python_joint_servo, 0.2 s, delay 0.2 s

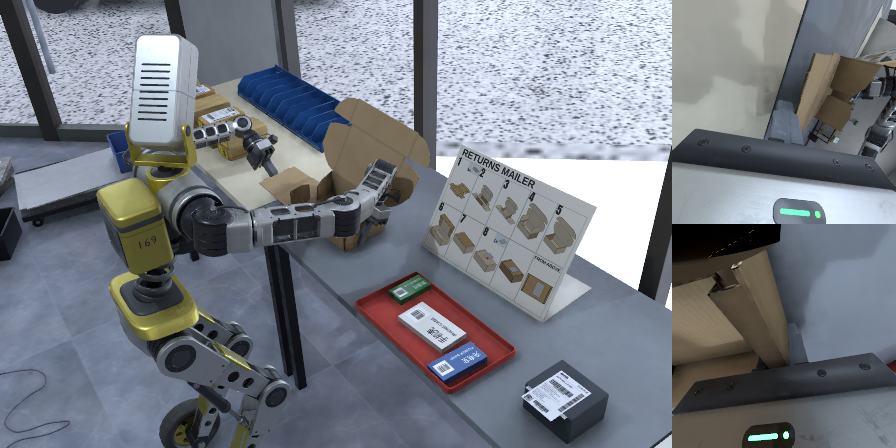R joints 82 19 -92 57 -76 97 -152, 492 -120 825, -38 9 -92, 14 -98 -15, 12. L joints 32 62 -33 86 114 -75 14, 455 281 847, 12 -76 -64, 9 -64 77, 0. Torso joints 347. Base. Camera -350 -1436 1948, 42 71 -57, 83 -55 -7
right.servo_j([1.429, 0.329, -1.604, 0.989, -1.328, 1.685, -2.653])
right.gripper.move(0.012)
left.servo_j([0.565, 1.076, -0.568, 1.509, 1.992, -1.317, 0.249])
left.gripper.move(0.000)
torso.move(0.347)
base.move(0.000, 0.000, 0.000)

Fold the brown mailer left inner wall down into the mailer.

right.servo_j([1.445, 0.276, -1.644, 0.965, -1.364, 1.716, -2.600])
right.gripper.move(0.004)
left.servo_j([0.592, 1.076, -0.567, 1.540, 1.985, -1.324, 0.301])
